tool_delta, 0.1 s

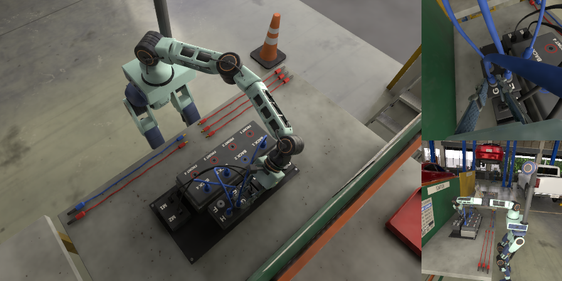R 106 995 319, -49 79 -38, -60 1 80, 25. Base. Camera 1161, -1 87 50, 100 1 0

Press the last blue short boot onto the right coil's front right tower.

R499500493500500500506 B500500500
